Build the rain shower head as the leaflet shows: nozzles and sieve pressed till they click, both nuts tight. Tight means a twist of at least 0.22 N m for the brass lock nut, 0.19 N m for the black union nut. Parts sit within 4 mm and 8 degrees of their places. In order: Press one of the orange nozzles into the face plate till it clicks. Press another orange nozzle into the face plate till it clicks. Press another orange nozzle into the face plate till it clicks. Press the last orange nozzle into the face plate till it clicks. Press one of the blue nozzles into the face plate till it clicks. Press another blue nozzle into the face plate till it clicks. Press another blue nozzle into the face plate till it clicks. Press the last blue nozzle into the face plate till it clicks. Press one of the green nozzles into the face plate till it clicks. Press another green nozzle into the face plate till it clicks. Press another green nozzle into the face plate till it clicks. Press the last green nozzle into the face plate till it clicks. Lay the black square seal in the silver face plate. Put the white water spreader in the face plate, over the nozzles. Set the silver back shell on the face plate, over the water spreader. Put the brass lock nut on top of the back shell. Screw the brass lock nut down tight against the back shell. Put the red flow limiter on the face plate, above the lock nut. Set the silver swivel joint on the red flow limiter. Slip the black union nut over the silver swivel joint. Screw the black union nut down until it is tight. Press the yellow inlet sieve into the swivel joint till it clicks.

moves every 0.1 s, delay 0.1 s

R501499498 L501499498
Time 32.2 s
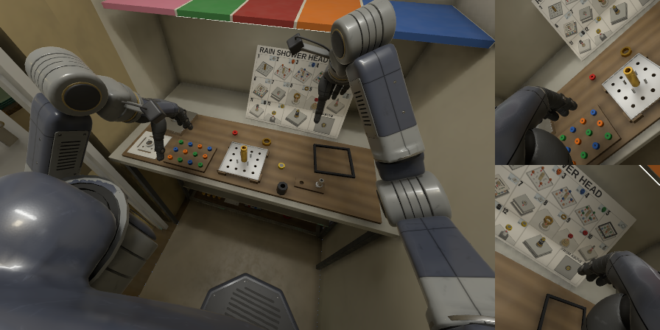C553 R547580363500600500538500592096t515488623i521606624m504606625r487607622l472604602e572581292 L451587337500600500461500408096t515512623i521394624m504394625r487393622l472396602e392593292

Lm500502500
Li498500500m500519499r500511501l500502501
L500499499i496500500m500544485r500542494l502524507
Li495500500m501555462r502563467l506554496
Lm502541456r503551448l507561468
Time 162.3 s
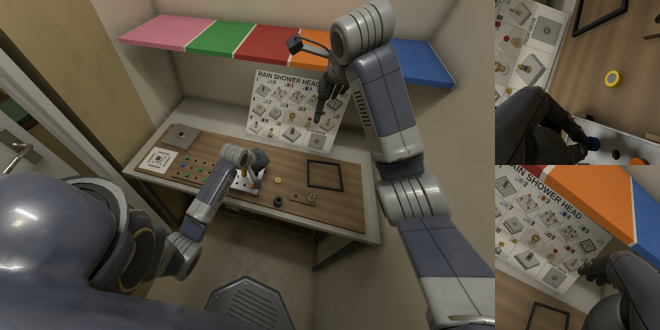C553 R548583365500600500538500592096t515488623i521606624m504606625r487607622l472604602e573584294 L506663367487597522415500447000t512458624i519451625m506455564r490458557l478459552e454636281

Lt504494499i501504499m500500501r500500501
L499506498t504494499m500500504r500501503l501501503
Lt504494499i500502499m500501505r500501504l501501504
L499507498t503497500i499498501m500501506r500502505l501501505
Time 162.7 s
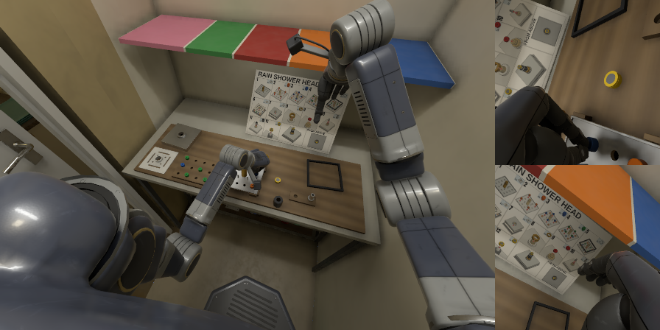C552 R552580361500600500539500592096t515488623i521606624m504606625r487607622l472604602e576581290 L511660364487597523415501448000t512460624i517452625m506456564r490457557l478459551e458633277

Lm500501506r500501505l500501504
L498507498r500501504l500501504
Lm500500503r500500503
hold
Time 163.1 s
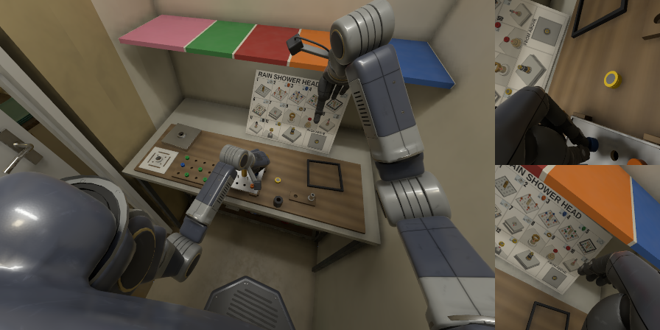C553 R548580362500600500539500592096t515488623i521606624m504606625r487607622l472604602e573581291 L507660365487597523415501447000t513462625i517451625m506457572r490460564l479461558e454633278

Lm500500502r500500501
Lr500500501
hold
Ll500500501
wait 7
L500500500500500500500
L499502500
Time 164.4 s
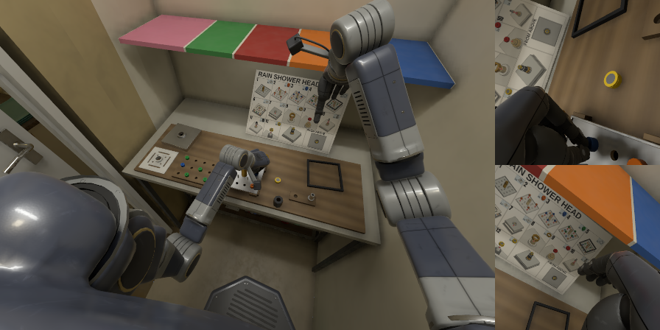C553 R548580362500600500539500592096t515488623i521606624m504606625r487607622l472604602e573581291 L507660365487597523415501447000t513462625i517451625m506457574r490460566l479461560e454633278

L499503500499500501500t502494499i500501500
L499502498m500500499r500500499l500500499
L499499499t503488496i501508497m500500498
L499496499t503485495i502512496m500500497r500500497l501500497
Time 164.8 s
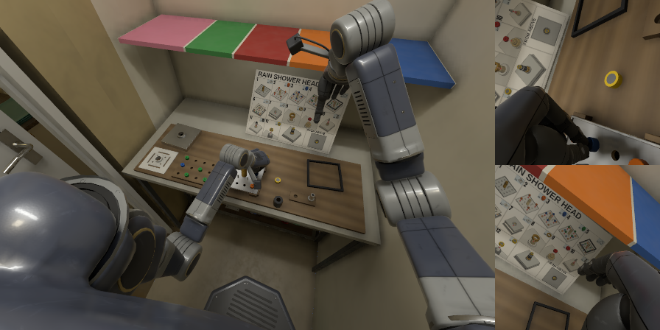C553 R548580362500600500539500592096t515488623i521606624m504606625r487607622l472604602e573581291 L507660364487597522415500447000t513459625i517449626m506457574r490459566l478461559e454633278

L500492499i502513495m500500497r500500497
L500487499t504487495m500500497r500500497l501500497
L500487498t503499499i500499500m500500497r500499498l500499498
L501491498t504498500m500499500r500500501l500499500
